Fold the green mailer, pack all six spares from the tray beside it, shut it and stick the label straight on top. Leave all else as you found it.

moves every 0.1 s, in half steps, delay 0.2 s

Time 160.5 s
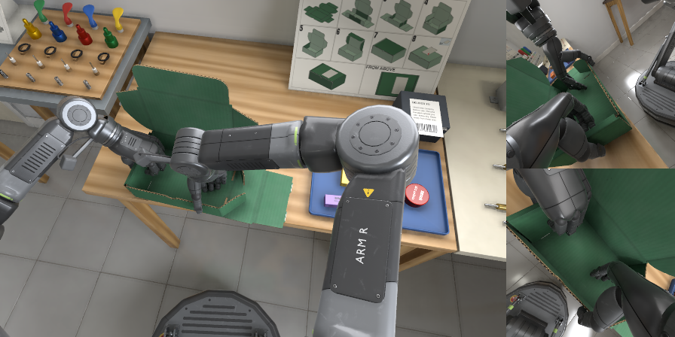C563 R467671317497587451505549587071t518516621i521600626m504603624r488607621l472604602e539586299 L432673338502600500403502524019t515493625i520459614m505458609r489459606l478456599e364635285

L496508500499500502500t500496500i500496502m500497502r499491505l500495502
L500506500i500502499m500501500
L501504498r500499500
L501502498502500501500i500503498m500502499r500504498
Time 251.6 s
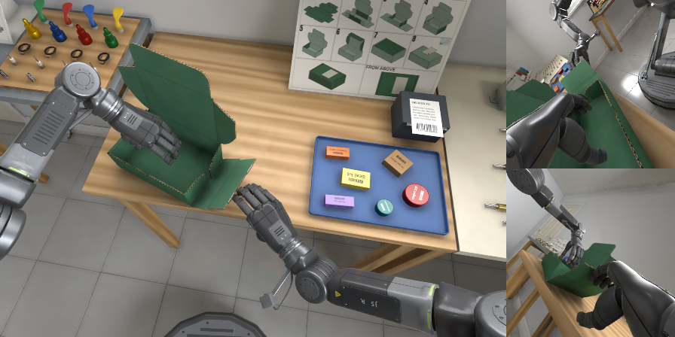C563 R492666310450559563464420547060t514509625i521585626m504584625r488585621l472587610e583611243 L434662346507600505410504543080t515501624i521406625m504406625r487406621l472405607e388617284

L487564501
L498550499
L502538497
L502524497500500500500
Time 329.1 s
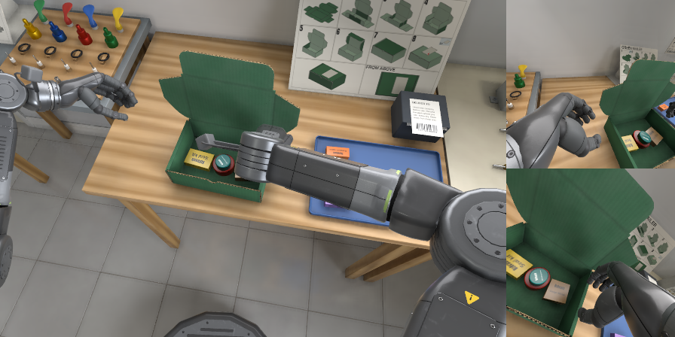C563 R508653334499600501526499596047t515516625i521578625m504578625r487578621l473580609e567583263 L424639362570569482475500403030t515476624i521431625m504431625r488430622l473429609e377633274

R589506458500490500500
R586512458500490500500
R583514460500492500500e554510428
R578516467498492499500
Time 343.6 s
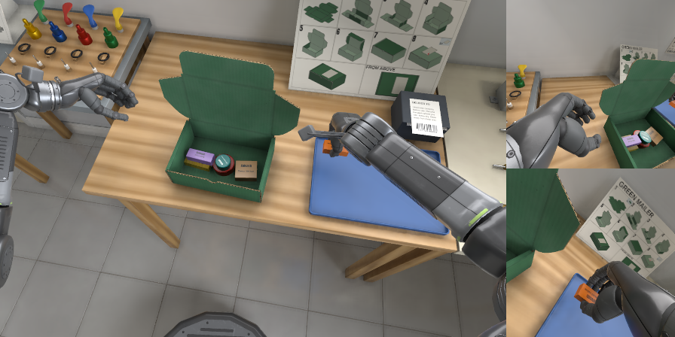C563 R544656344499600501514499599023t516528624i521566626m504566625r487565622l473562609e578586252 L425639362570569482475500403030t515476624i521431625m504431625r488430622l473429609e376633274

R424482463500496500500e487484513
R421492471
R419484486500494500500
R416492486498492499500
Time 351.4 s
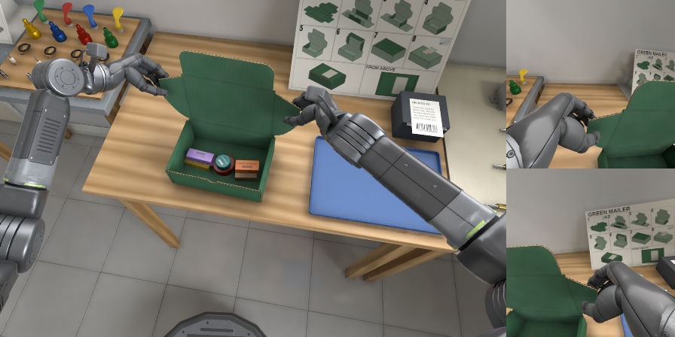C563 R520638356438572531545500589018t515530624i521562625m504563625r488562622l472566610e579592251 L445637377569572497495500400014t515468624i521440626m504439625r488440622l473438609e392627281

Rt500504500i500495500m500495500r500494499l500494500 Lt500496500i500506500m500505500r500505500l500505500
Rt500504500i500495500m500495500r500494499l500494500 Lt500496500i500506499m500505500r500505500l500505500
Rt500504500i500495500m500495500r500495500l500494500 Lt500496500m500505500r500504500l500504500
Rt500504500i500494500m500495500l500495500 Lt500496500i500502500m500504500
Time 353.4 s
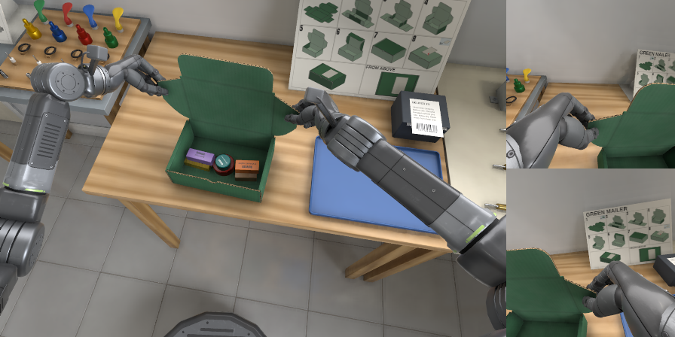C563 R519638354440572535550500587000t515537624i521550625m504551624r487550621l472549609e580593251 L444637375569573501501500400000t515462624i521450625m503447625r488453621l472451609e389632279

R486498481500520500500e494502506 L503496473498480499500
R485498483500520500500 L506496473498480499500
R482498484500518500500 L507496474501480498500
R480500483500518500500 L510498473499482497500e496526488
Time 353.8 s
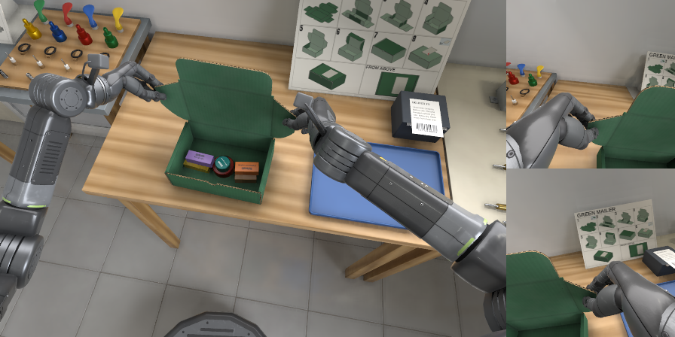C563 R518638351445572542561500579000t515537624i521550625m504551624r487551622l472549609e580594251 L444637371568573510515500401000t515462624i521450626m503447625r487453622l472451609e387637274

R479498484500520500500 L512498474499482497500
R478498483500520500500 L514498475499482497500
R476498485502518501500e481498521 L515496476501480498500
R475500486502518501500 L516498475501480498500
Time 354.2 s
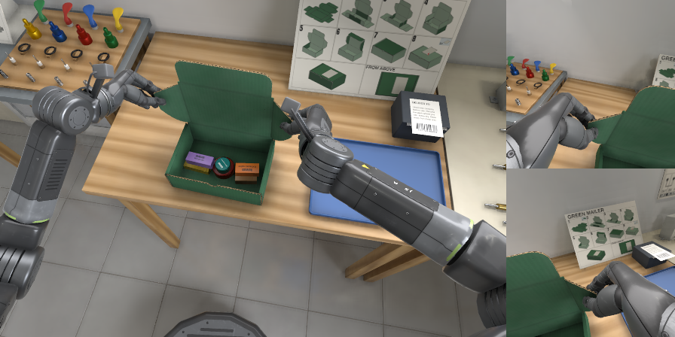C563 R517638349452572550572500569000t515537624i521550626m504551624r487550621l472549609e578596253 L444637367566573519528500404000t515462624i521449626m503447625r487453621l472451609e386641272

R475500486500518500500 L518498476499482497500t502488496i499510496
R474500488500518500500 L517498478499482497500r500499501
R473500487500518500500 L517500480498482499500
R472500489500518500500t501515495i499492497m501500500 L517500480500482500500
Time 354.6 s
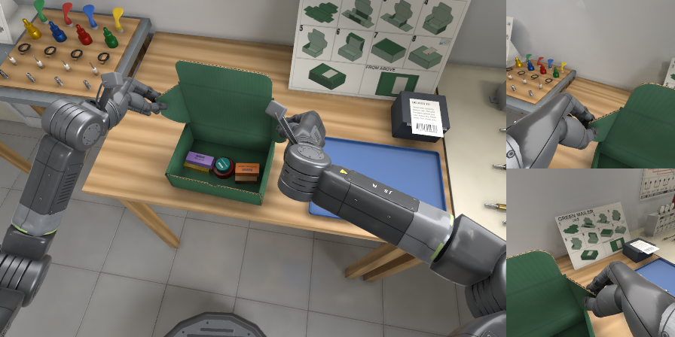C563 R514638346459571556581500559000t515537624i521551626m504550624r487549621l472549609e575596257 L445637363563572529541500409000t515461624i521448626m503448625r488455621l472451609e388645270

R470500490498518499500 L519500481500482500500e518506498
R470500490498518499500m500499500 L521500482500482500500e513502501
R470500490500516500500 L520502484500482500500e509498504
R472502492500514500500 L519502486500484500500m501502499r500500499e508496505
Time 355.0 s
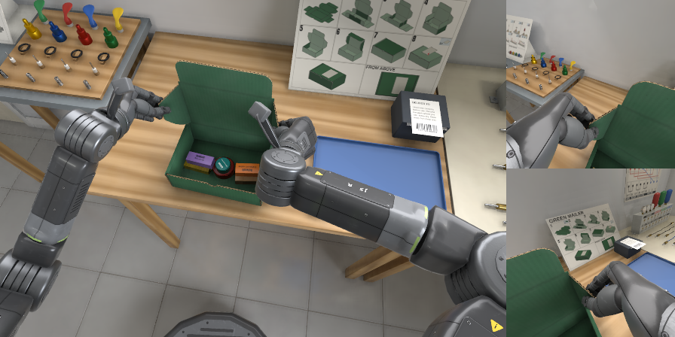C563 R511638345467571562588500547000t516537624i521553626m505550624r487549621l472549609e569596262 L447637360558572537553500415000t516461624i521447626m503448625r488455621l472451609e391646269

R477502495499510502500 L515502491498490499500
R479502496497506501500t499514495 L512502493498494499500e501492506
L508502495t498488496
L507502497500500500500
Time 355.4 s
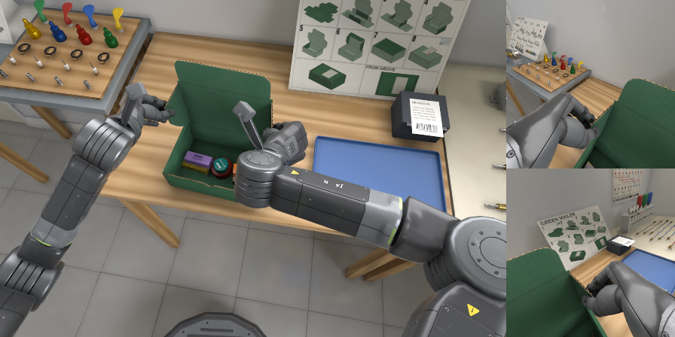C563 R509638344474571565593500537000t517538624i521553626m504550624r487549621l472549609e565597266 L449637359554572543562500421000t517462624i521447626m504450624r488455620l473451609e392646270

R488504500
hold
Rt498514495
L504502498
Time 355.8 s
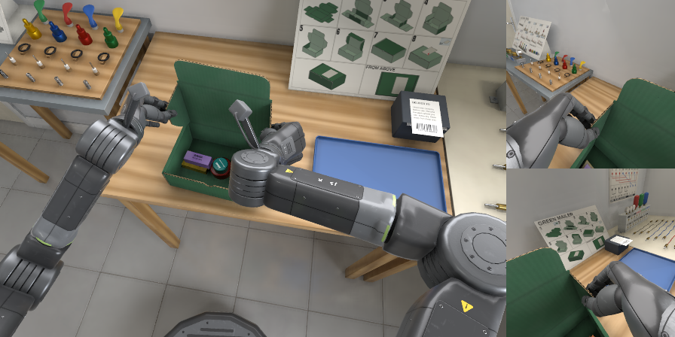C563 R508638344475571565593500536000t517538624i521553626m504550624r487549621l472549609e564597266 L450637358554572544563501422000t517462624i521447626m504450624r488455620l472451609e392645270

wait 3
Rt497513495i500490496
R485504497t498508497i500495498 L505502496500506500500t498493498i500507498
R478504493500494500500t500501500i500499500 L504502493500514500500t500499500i500501500
R473504487500488500500t500499500i499501500m500501500r500501500l500501500 L502504489498522499500t500501500i500499500m500499500r500499500l500499500
R473506483500478500500t499499500i499501500m500502500r500502500l500502500 L504504483497528501500t499501499i500497500m500498500r500498500l500498500
R479506481497468501500t499499500i499500500m500503500r500503500l500503500 L503504481499532502500t499501499i500498499m500497500r500497500l500497500
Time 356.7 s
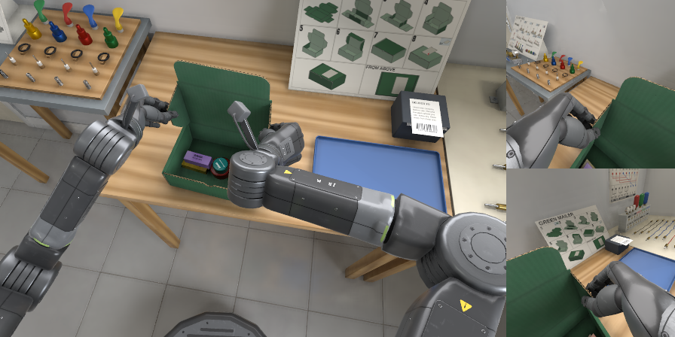C563 R507638343474571565593499538003t518536625i521557627m504550624r487549621l472550609e564597266 L450637357557572540558501418002t518465625i521445627m505450624r488454620l473451609e390646269

R488504485497464501500t499500499i500500499m500503500r500504500l500503500 L501504484500534500500t499501499i500495500m500496500r500497500l500497500
R495504490499464502500t498496499i500501497m500509501r500508500l499512500e537492469 L498502492500534500500t498505499i500489498m500490501r500489501l500489500
R497502493500466500500t498490498i501510496m500513500r500513500l499516500 L497500493498534499500t497511499i500484497m500486501r500484501l499485500e464486501
R497502493500464500500t497487498i501507494m500514501l500513501 L493502496500534500500t497512499i501485494m500487501r500482501
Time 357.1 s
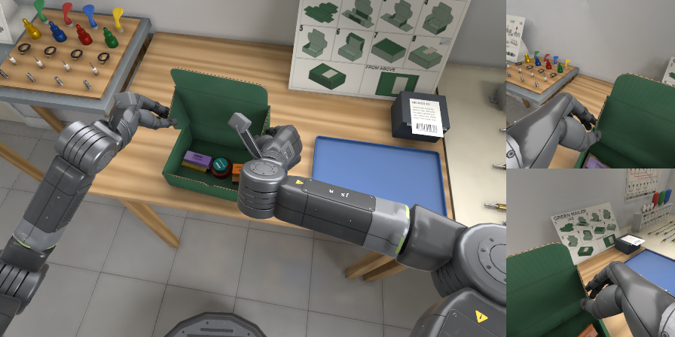C563 R504639340461571559583500555014t517530625i520563628m504555624r488554621l472555609e570597261 L450638354564572528539501408012t517469624i520440628m504445624r488449620l473445609e384646268

R498500492500466500500t498492499i502512495r500511501l500510500 L492500497500534500500t499506500i501486496m500492501r500488501l500491500
R501500491500466500500t499500501l501505500 L492500495500532500500t500499501i501493498l501494500
R503500492500466500500t500504501i501503500 L493498496500532500500t500496501i501499500
R504500493500466500500i501497501 L493500496500532500500i500504500m499500500l500498500
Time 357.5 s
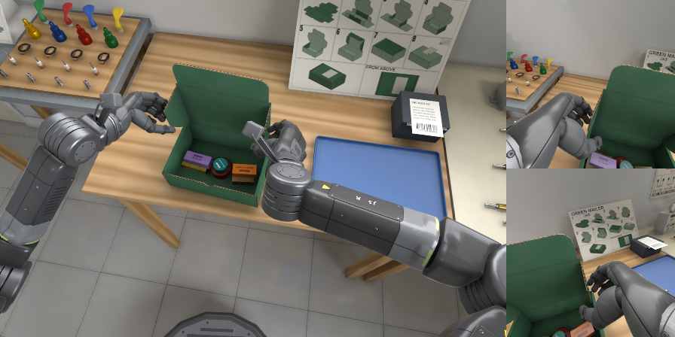C563 R504639339449571548569500572038t514520624i521578622m504569625r487568622l472571609e576596255 L449639354568572513518500402037t515479624i521422622m504431625r488431622l472430609e378643268

R503500492500468500500i501494502 L492500497500532500500i500507501r500499500
R502502494498468499500i500492501 L493502496498532499500i500508502
R500500496500468500500i500491501 L495500497499532497500i500508502
R500500496500468500500i500491501 L495500497501530498500i500507502
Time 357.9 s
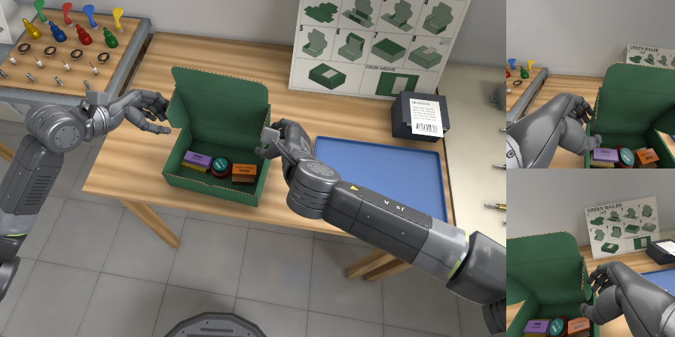C563 R505640338440572536551500586034t515524624i522576624m504569625r487570622l473571609e581595249 L448639353569572498497500400033t515476625i521424624m503431625r488430622l473429609e375639269

R502500494500472500500i500493501e508482488 L495498497501528498500i500507501
R503498495500478500500i500495500 L495498497500524500500i500506500
R502498497500484500500i500497500 L497498498500518500500
R502500497500488500500i500499500 L498500496500512500500
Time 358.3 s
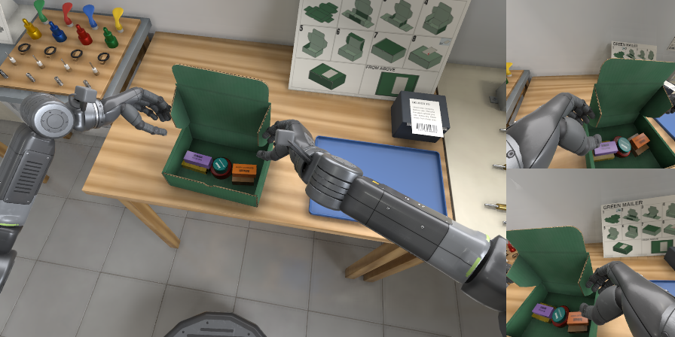C563 R505640337435572524534500594029t515524624i521567625m504569625r487570622l473571609e583592246 L447639352568572485478500403029t515476625i521431626m503431625r488430622l473429609e375636271

L499500497
Ri500501500 Li501501500
R498498499 Li501500500
Ri500502500
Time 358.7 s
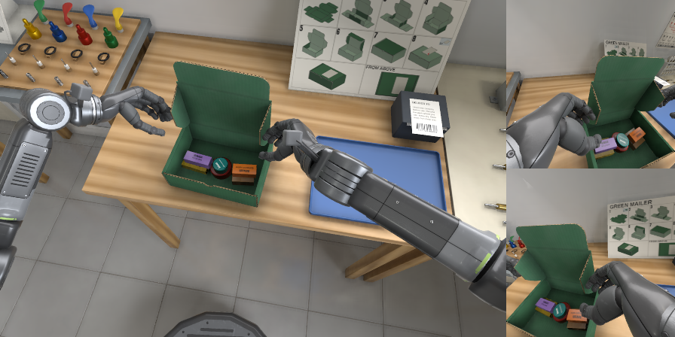C563 R505640336433572520529500596029t515524624i521566625m504569625r487570622l473571609e583591246 L447640352567572481472500404029t515476625i521433625m503431625r488430622l473429609e376636272

Li500499500
R503498499i500503501 L495498504
R507498500 L492498509500498500500
R507498504499504497500 L494496513501494503500i500499500
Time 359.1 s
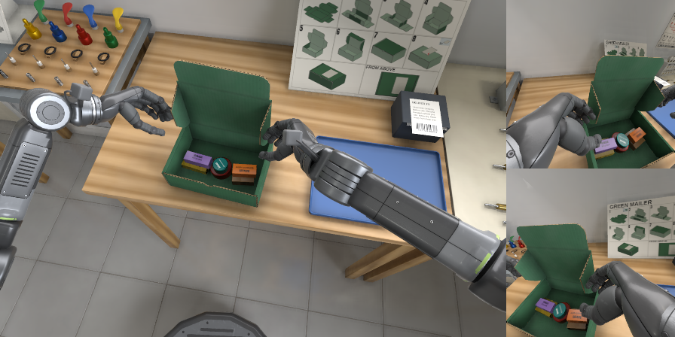C563 R505640336433572520529500596029t515524624i521568625m504569625r487570622l473571609e583591246 L447640352567572481473500404029t515476625i521432625m503431625r488430622l473429609e376635272

R501496510499510497500 L503496514501488506500
R493496507498518496500i500501500 L507496507501480506500i500498500
R490496501496526495500 L508498498501472506500
R486496496497532493500 L507498490500468507500
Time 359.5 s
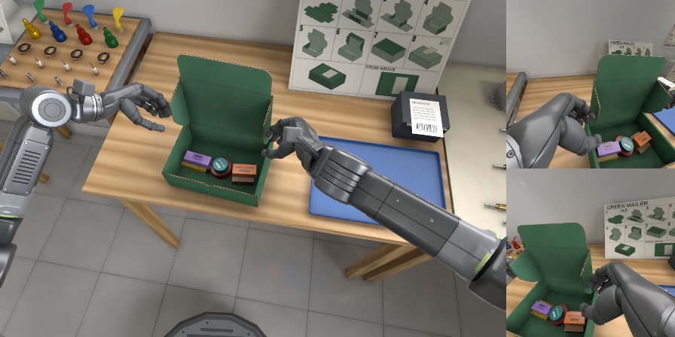C563 R507640338436573524535500594030t515524624i521569626m504569625r487570622l473571609e582592247 L447639355566574486480500402029t515476625i521432625m503431625r488430622l473429609e377635273

R486496496497532493500 L508496488500468507500
R485496497497532493500e474498533 L508496488500468507500i500499500
R485496497497532493500 L509496489500470504500
R483496496499532494500 L509496489500470504500
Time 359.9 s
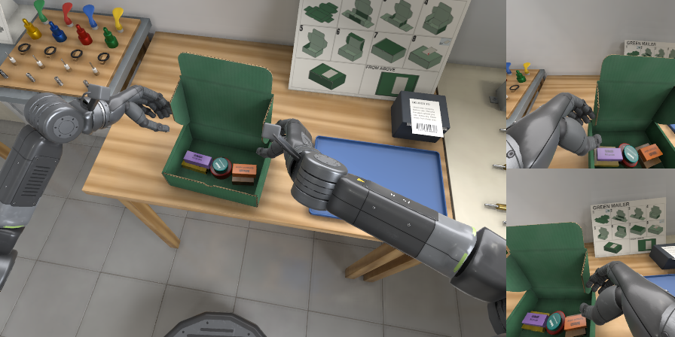C563 R505640338445576535554501584030t515524624i521570626m504569625r487570622l473571609e579593251 L448639354564577501502500400030t515476625i521430625m503431625r488430622l473429609e376637271

R486496496498530496500 L509498489501470506500
R490498493498522496500 L506500487501480506500i500501500
R491500492i501500499 L504502486
R492502490 L500504488i500502500
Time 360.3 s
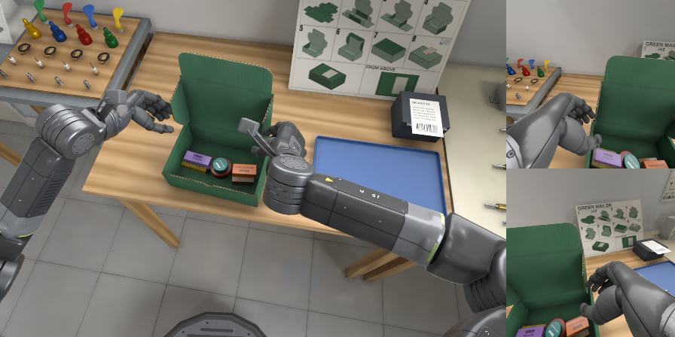C563 R503640338455578543570500572031t515524624i521570626m504569625r487570622l473571609e573593258 L449639353560579513521501402031t515476625i521429625m503431625r488430622l473429609e378639270

R491504487i500499499 L500504488500500500500i500503500
R493504488 L499504487
R493504488e499498502 L499502487i501503500
Ri500497500
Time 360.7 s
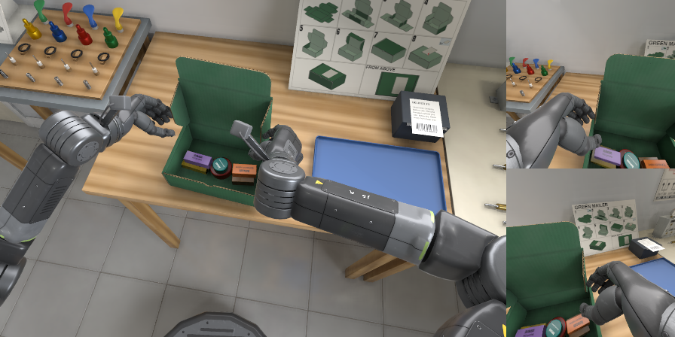C563 R502641336456579544570500571031t515524624i521571625m504569625r487570622l473571609e573593258 L449640351560579514521501402030t515476625i521429626m503431625r488430622l473429609e377640269

R496500495 Li501504499
hold
Ri501497500 L499498497i500503499
hold
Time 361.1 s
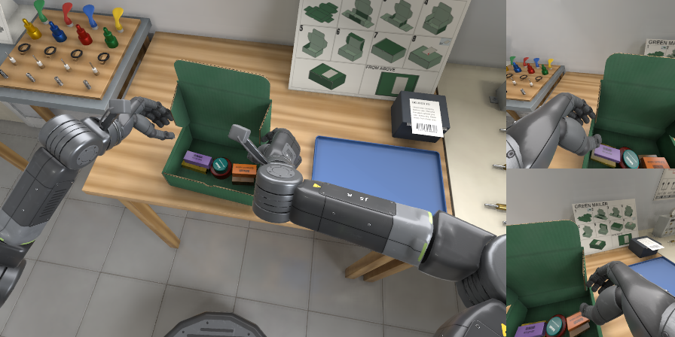C563 R501642335456579544570500571031t515524624i521570625m504569625r487570622l473571609e573593259 L449640350560579514521501402030t515476625i522431625m503431625r488430622l473429609e377641269

R502496501502502501500 L500498500500498500500
R507494507503506502500 L501496506499494497500i499502500
R509492513503510502500i500498500 L505494510500488496500
R505490515504516505500 L507494512502484494500
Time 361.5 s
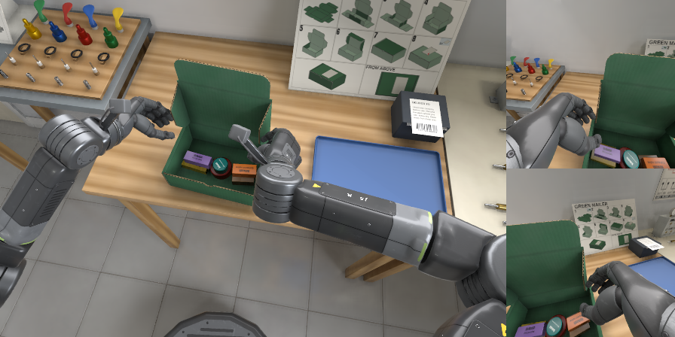C563 R502641336456578545572500570030t515524624i522569625m504569625r487570622l473571609e573593259 L449640351560579514523500403029t515476625i521432625m503431625r488430622l473429609e378641269

R499492516506520506500 L509494513504480493500e517506506
R497494515507524504500e479504522 L507496512503476492500i500500499
R497494512507524504500i500501500 L508494510504474491500i500499500
R498492511508526505500 L507494507505474492500
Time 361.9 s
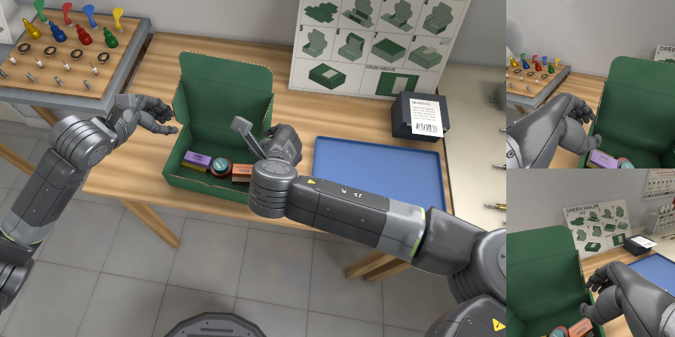C563 R503640339460575553580500560029t515524624i521567625m504569625r487570622l473571609e570594261 L451640354561576524536500407028t515476625i521433625m503431625r488430622l473429609e381642270

R497494508508526505500i499501500 L507496504505474492500i501499501
R495496508509524504500 L508494503505476492500i501499500
R495494508509524504500i500501500 L509494504505476492500
R494496506508522503500 L511496502504478493500
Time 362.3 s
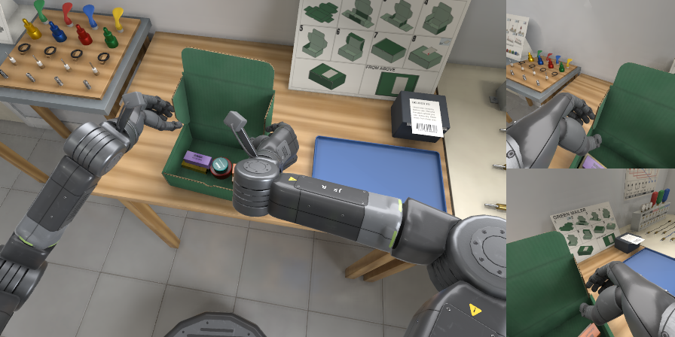C563 R503639342468571563589500546030t515524624i520569625m504569625r487570622l473571609e565596266 L452639356560571537552500414029t515476625i521431625m503431625r488430622l473429609e386645269

R494498501507518504500 L509498501503482495500
R496498500505512503500e484522511 L506498499503486495500
R496498500503508502500 L503498499504490498500
R497498501
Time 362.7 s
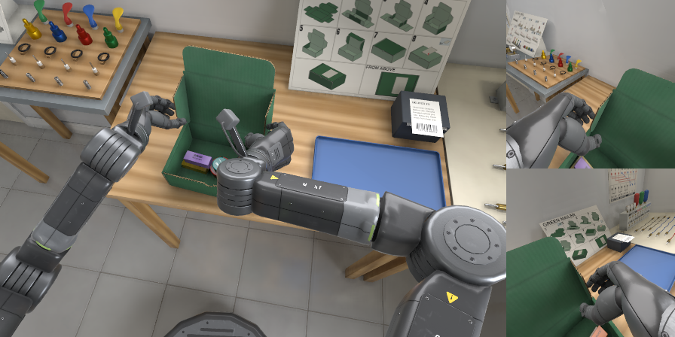C563 R502639343474567569594500535030t515524624i521570625m504569625r487570622l473571609e561598268 L453638357558568545561500421030t515476625i521430625m503431625r488430622l473429609e390646269

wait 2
Li500501501
hold
R507498500 L493498503
R514498500500502500500 L487498509
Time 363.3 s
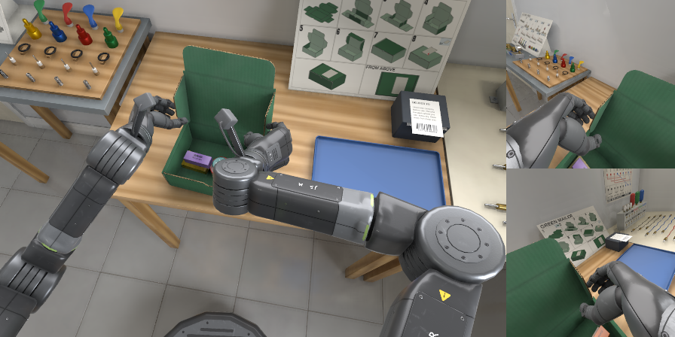C563 R502639343475566571595500532030t515524624i521570625m504569625r487570622l473571609e560600269 L454638357557567548564501423030t515476625i521430626m503431625r488430622l473429609e392647269

R521498501 L487498516e491488503
R520496506i501499501 L492496516
R515494510 L497494515i499501499
R505496510 L501496513
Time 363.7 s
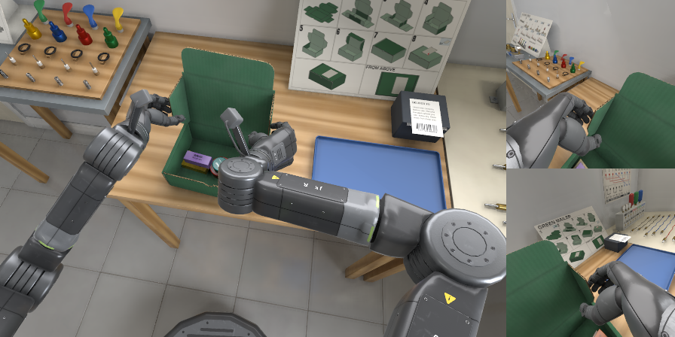C563 R506638344476566571595500532030t515524624i521570626m504569625r487570622l473571609e562600268 L452638359557567548564501423030t515476625i521431626m503431625r488430622l473429609e391646270

R501494510 L505494510
R499494509i500499499 L504492505
L502494501
Ri499499499 Li501501500
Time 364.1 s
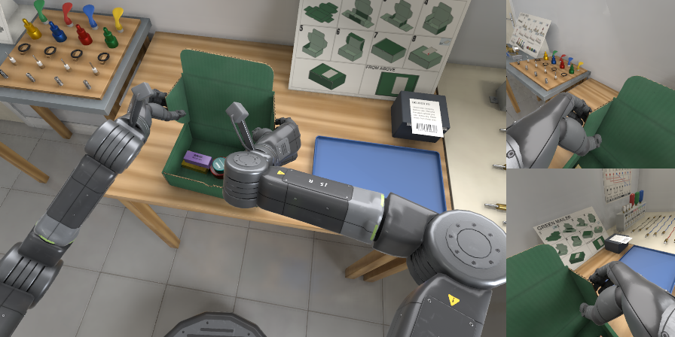C563 R507638346476567571595500532030t515524624i522569626m504569625r487570622l473571609e562599268 L453637362557567548564501423030t515476625i520431625m503431625r488430622l473429609e392645271

hold
hold
hold
hold
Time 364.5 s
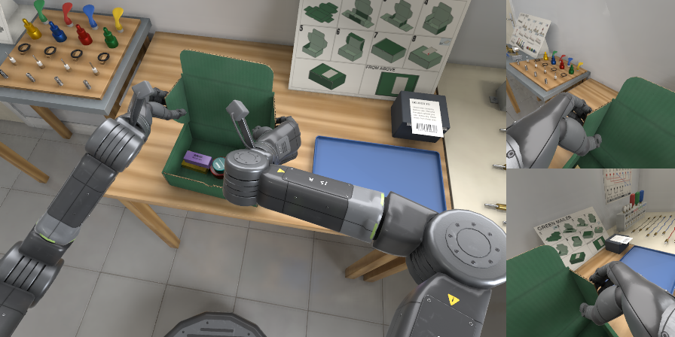C563 R507638347476567571595500532030t515524624i521569625m504569625r487570622l473571609e562599268 L453637362557567548564501423030t515476625i521431625m503431625r488430622l473429609e392644271

R499496497 L501498498
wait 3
Rt500505500m500495500r500495500l500495500 Lt500494500i500501500m501505500r500506500l500505500
Ri501500500
Rt500505500m500494500r500495500l500495500 Lt500494500m500506500r500506500l500505500
Rt500504500m500499500r500495500l500495500 Lt500495500m500501500r500506500l500505500
Rt500504500r500495500l500495500 Lt500495500r500506500l500505500
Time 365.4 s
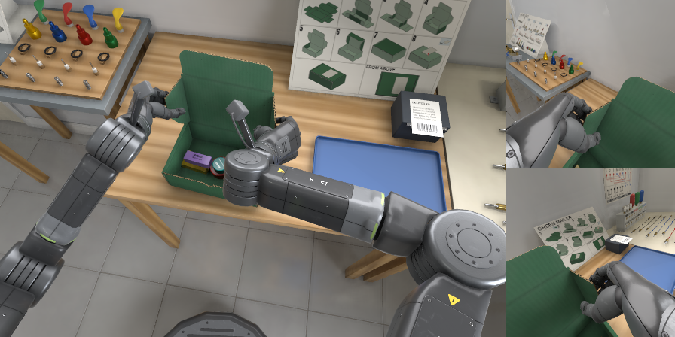C563 R507638347476567571595500532023t515529624i521570625m504565626r487565622l473567609e562599268 L453637362557567548564501423022t515470625i521431626m504435626r488436622l473433609e392644271

Rt500504500i499500500r500495500l500495500 Lt500495500r500506500l500505500
Rt500504500r500495500l500495500 Lt500494500r500506500l500505500
Rt500504500r500494500l500495500 Lt500495500r500501499l500505500
Rt500504500r500500499l500495500 Lt500495500r500499499l500505500
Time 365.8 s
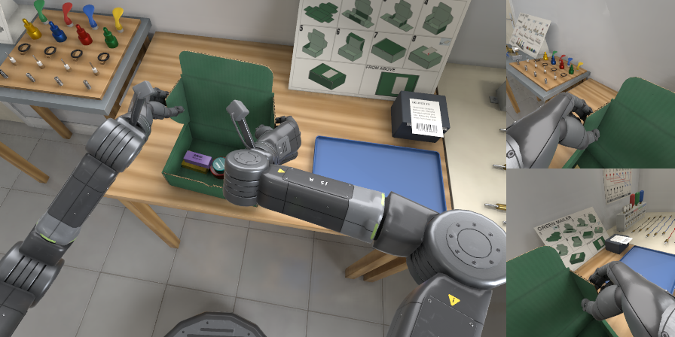C563 R507638347476567571595500532019t515533624i521570625m504565626r487559622l473560609e562599268 L453637362557567548564501423016t515464625i521431625m504435626r488442622l473440609e392644271

Rt500504500l500495500 Li500501500m500501500r500496499l500502500
Rt500504500r500502500l500496500 Lt500494498i500505499m500504499r500499500l500495500
Rt500504500 Lt501487495i500509498m500506498r500501500l500495500
Rt500504500 Lt502481491i500512497m500507497r500502499
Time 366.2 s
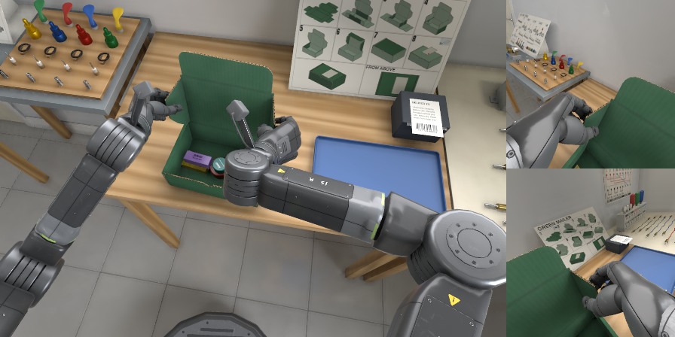C563 R507638347476567571595500532014t515538624i521570625m504565626r487559621l473554609e562599268 L453637362557567548564501423009t515458625i521432625m504436626r488440621l473442609e392644271

Rt500502499i500499500m500498499r500501500l499507500 Lr500503499
Rt501508497i500494499m500495499l500509500 Lt501490495
Rt501514494i500490498m500493498r500499499l500507500 L502496497500502500500t501489495i499510497m500506498r500501500
Rt502518492i500489497m500493498r501498499
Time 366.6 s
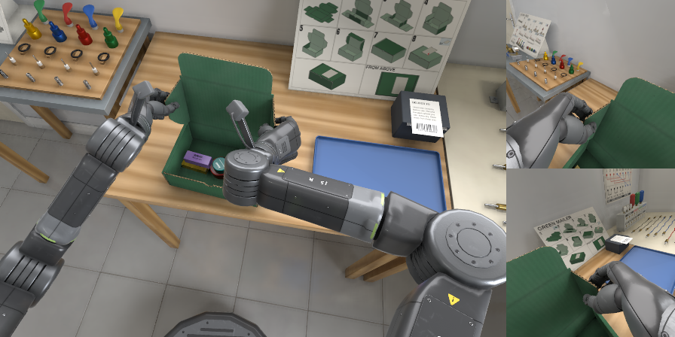C563 R507638347476567571595500532007t516543623i521568625m504564625r487560622l472559609e562599268 L453638362557567548564501423000t516451621i521435625m504439624r488443621l473439609e392644271

Rt501511495i500493498 Lr500501500
Ri500492498r500498500 L499496497m501505498
Rt501511495i500491498m501495498
hold
Rt501512495r500501500
hold
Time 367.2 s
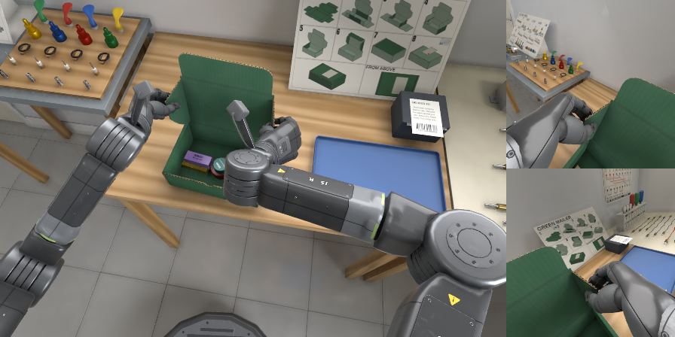C563 R507638347476567571595500531000t516549622i521565625m504561625r488558621l473562609e562599268 L453637362557567547563501423000t516451622i520436625m504439624r488443621l473439609e392644271

hold
R495498497i500490497m500494498r500498499l500499500 L500496496
R493498496 L504496493501500498500
R490500493503500499500 L507498490
R487502491 L509498487503500499500
R483504489504498498500 L509500482504500498500
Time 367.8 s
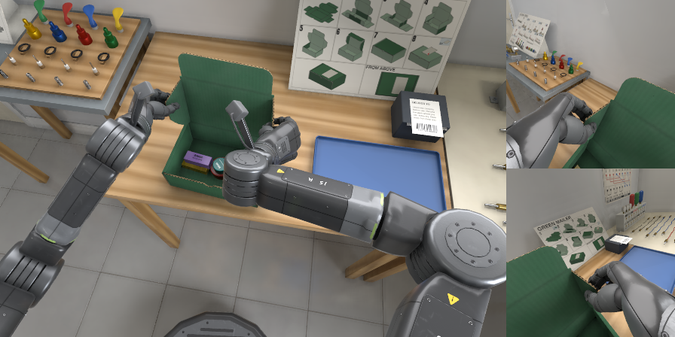C563 R507638346477566571595500531000t517549622i521565625m504561625r488556620l473561609e562600268 L453637361557567548564501423000t516452622i520436625m504439624r488443621l473439609e392645271

R483504489506498499500e491520503 L509502479506502499500
R483506489506498499500 L509504479506502499500
R484508487506498499500e493530500 L509506479506502499500
R485510486 L507508481504502498500
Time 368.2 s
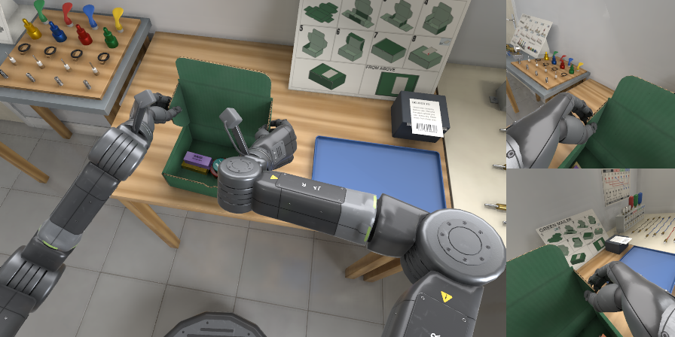C563 R505639345478564574595498531000t517548622i521566625m504561625r488556620l473561609e560602269 L454638359557565550564503423001t517452622i520434625m504439625r488444621l473439609e392647268

R485510486503498499500e497530498 L506508483504504498500t499488495i501512497m500506498r500499500
R488508490 L509508487
R488508492e498528496 L510508488
hold
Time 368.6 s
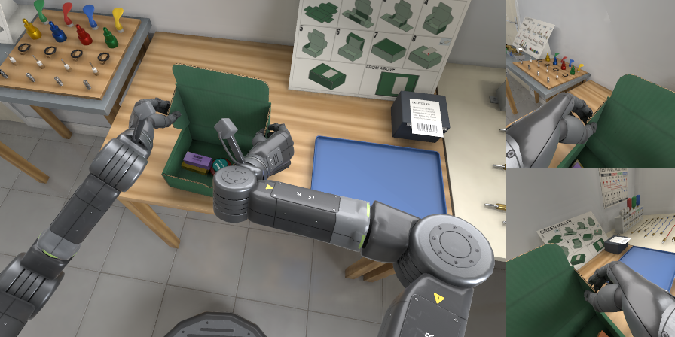C563 R503639343479562576595496530001t517549622i521567625m504562625r488556620l473561609e560607268 L453639356557563553565505424001t517452622i521434625m504438625r488443621l473439609e390649266

R491506496499496502500 L512506493498504499500
Rt498512495
hold
hold
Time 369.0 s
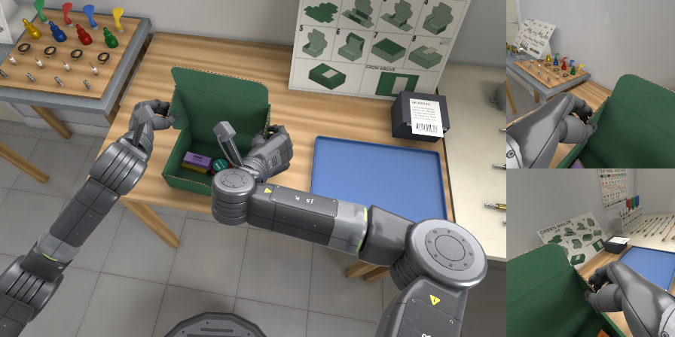C563 R503640342479562576595495530001t517549622i521567625m504562626r488556620l473561609e560609268 L453639356557562553565505424001t517451622i521433625m504438625r488443621l473439609e390650266

R489508495499496502500 L513506491498504499500t498489495i499512497r500501500
R487510491502496501500 L516510486501504498500
R483514486503496499500 L515514481
R482518484504496500500e495526497 L514518478504506498500
R481520481504494500500 L512522474504506498500
